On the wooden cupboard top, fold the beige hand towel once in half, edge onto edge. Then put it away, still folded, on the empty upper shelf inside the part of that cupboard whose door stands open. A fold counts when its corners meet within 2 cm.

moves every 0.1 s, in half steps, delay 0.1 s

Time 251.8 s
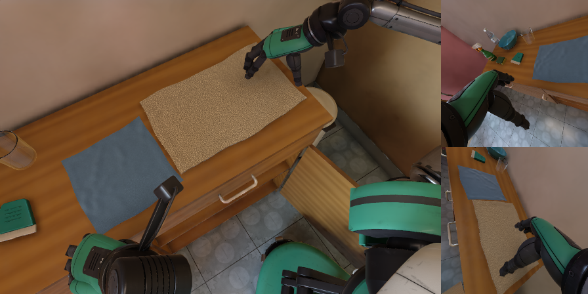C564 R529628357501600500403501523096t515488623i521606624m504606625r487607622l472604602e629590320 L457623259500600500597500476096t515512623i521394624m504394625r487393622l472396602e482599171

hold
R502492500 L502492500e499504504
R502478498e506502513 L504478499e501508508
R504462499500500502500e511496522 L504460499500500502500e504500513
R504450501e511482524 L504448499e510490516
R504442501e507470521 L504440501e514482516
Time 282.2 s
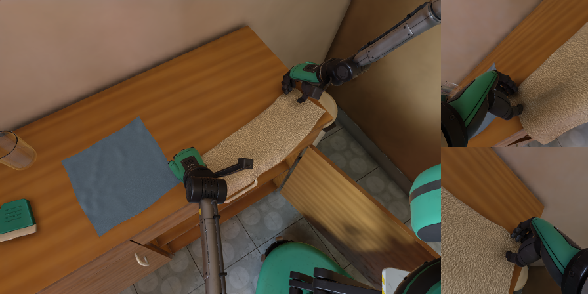C564 R554674379500600501431500573032t515522624i521570625m504569625r487569622l472572609e598551337 L481673316497600506547507412031t515477624i521432625m504432626r488430622l473429609e507611209

Rt500505500i500496500m500495500r500495500l500495500 Lt500496500i500505500m500506500r500505500l500505500
Ri500496500m500495500r500495500l500495500 L498506502i500505500m500506500r500505500l500505500
Rt500506500i500496500m500495500r500495500l500495500 Lt500495500i500506500m500506499r500505500l500505500
Rt500506500i500496500m500495500r500495500l500495500 Lt500495500i500506500m500506500r500505500l500505500
Rt500507500i500496500m500494500r500495500l500496500 Lt500494500i500506500m500506500r500505500l500505500
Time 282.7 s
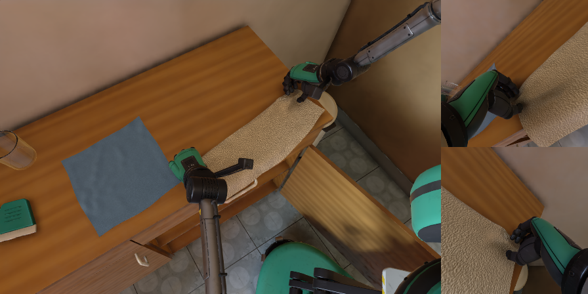C564 R554674379500600501431500573025t515524625i521565625m504564626r487563622l472564609e598551337 L481673316497600506547507412022t515475624i521438626m504439626r488437622l472436609e507611209

Rt500502499i500495500m500494500r500495500l500495500 Lt501494500i500506500m500505500r500506500l500505500
Ri500495500m500494500r500495500l500495500 Lt501493500i500507500m500506500r500506500l500505500
Ri500495500m500494499r500495500l500495500 Lt501493499i500507499m500506499r500506500l500505500
Ri500495500m500494500r500495500l500495500 Lt501498499i500508498m500507499r500506500l500505500
Ri500495500m500495500r500495500l500495500 Li500507498m500507499r500506500l500505500
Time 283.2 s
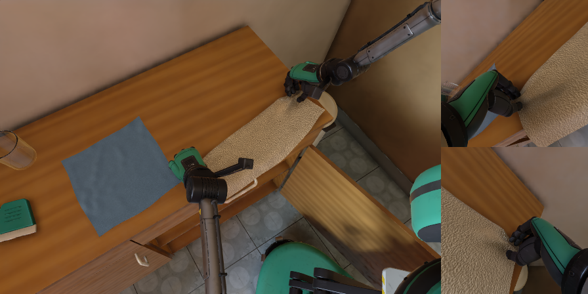C564 R554674379500600501431499573016t515525624i521557626m504555625r487554622l472556609e598551337 L481673316497600506547507412010t515472625i521447626m504447626r488447622l472444609e507611209

Ri500494500m500495500r500495500l501495500 L498506500t501490498i500504498m500503498r500506499l500506500
Ri500494500m500494500r500495500l501495500 Lt502477494i499509496m501505497
Ri500493499 Lt504466488i498514493m501507495
R502506500t501511499m500498499 Lt504464485i498517492m501510495
Rt502524494i499489496m501495497 Li497518492
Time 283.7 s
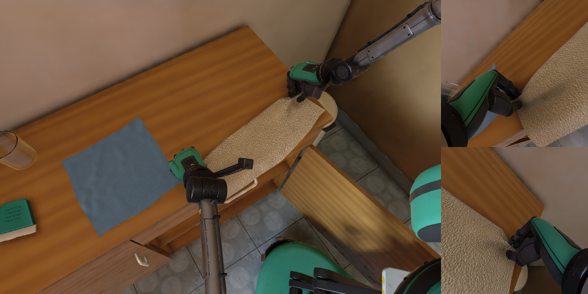C564 R554674379500600501431499573010t515525624i521549625m504549626r487547622l473549609e598551337 L481673316497600506547507412006t515469625i522449625m504448626r487453622l472451609e507611209

Rt503534488i498485493m501492495 Lt504466485
R500506500t504536485i498482491m501490494 L498508500t504465485i497519491m501512494
Rm500489495
Rt503535485i497484492m500488494 Li496519491
Rt504535486i497482491 Lm500513494
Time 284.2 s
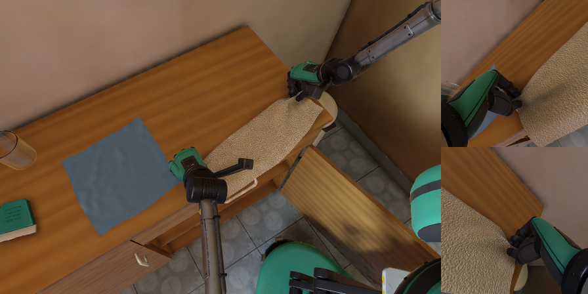C564 R554674379500600501431499573004t515530624i521548625m503550626r487547622l473549609e598551337 L481673316497600507547507412005t515468625i522450626m505447626r487453622l472451609e507611209

Lt504465485
hold
Lt504464484
L498508500i497520490m500513493
R500500500502500502500 L500502500
R504490499503500506500 L500492498502500500500
R509474495509498511500 L503476492506500503500
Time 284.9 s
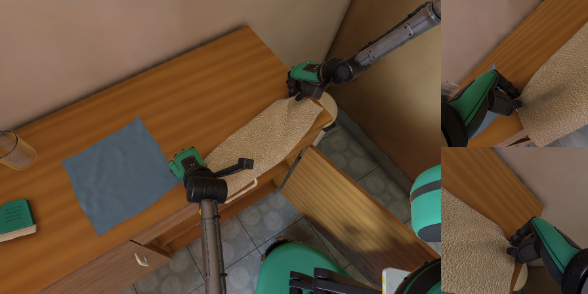C564 R554673379500600502431499573003t516531624i522549625m507550626r487547622l473549609e598551336 L481673316497600506547507412004t515468625i521450626m504448627r487453621l472451609e507611209

R513456492514498514500t503534485i497480490 L506458487509500505500
R519438482520496519500 L511440477515500508500
R524430475521494523500 L516432470523500511500
R523432469521494523500 L519434466526500514500
R520442471519494521500e553478457 L519442468524500514500e473502436
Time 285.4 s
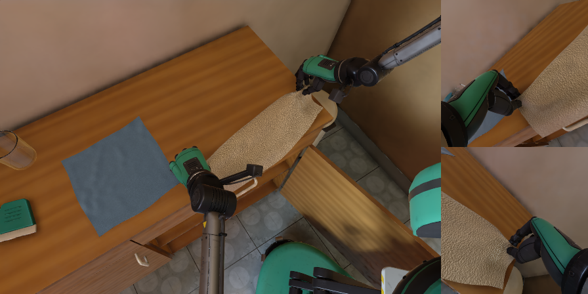C564 R558661376485598515431479569003t516532624i521550625m508551627r487547622l473549609e609544329 L483661312490598518546520414004t515467625i521449626m504448627r487453621l472451609e499609198

R515458478514496516500 L515456478519500509500e484502453
R510474485509496511500 L510472485513500506500e492504471
R505488493 L505488493
hold
hold
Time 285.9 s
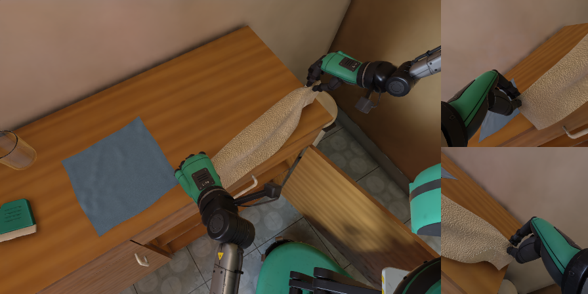C564 R561651371473593525432463563003t516532624i521550626m508551627r487547622l473549609e617541322 L486651308483593532544537418004t515466624i521449626m504447627r487453621l472451609e496610187

hold
R500498500
hold
hold
hold
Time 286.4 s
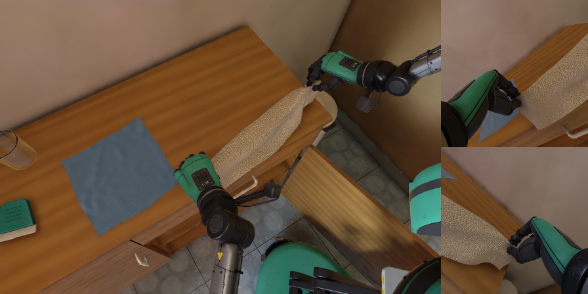C564 R561651372473593525432463563003t516532624i521550626m508551627r487547622l473549609e617540322 L486651308483593532544537418004t515466624i521449626m504447627r487453621l472451609e496610187

hold
hold
hold
hold
hold
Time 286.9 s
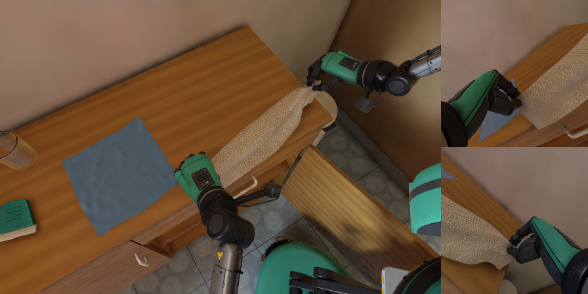C564 R561651372473593525432463563003t516532624i521550626m508551627r487547622l473549609e617540322 L486651308483593532544536418004t515466624i521449626m504447627r487453621l472451609e496610187

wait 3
R505500491502500502500 L501500494504500503500
R513500480503498505500 L504500488506500503500
R522500461505494507500 L509500479508500503500
R532500446507492509500 L514500470509500505500
R540502431509490511500 L516504460511500506500
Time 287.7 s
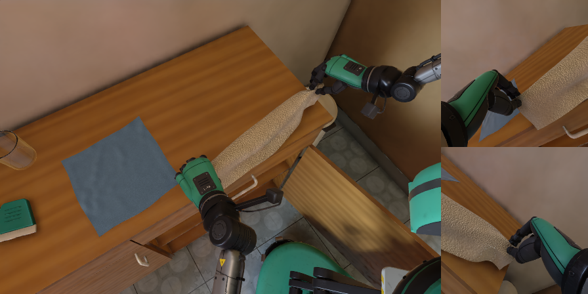C564 R563651367470592526432460561003t517532624i521550626m508551627r487547622l473549609e619540321 L487651306481592535543540419004t515466624i521448626m504447627r487453621l472451609e495612183

R545504422510490512500 L519504454513500508500
R546510416510490514500 L519510450515500508500
R542518417510490514500e493532535 L519516448515500508500
R535530420510490514500e490556555 L518530446513502506500
R531544424510492514500 L516542442511502506500e524540431
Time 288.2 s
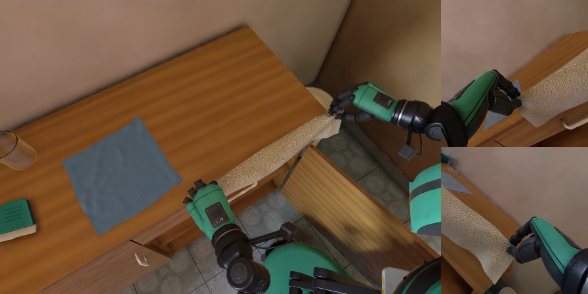C564 R573652349459586531432449552003t517533624i522550626m508551627r487547622l473549609e621544322 L491653295476586545541551424003t515466624i521448626m504447628r487453621l472451609e497621169

R522558430510494516500e496614574 L513556439509502505500t504467485e532542430
R515568435508494513500e466642586 L511566439509502505500e540544431
R506576442507498509500e447658575 L506576444508502503500
R499582451505500507500e440660554 L499582451
R489588462501502504500 L491588462502502500500
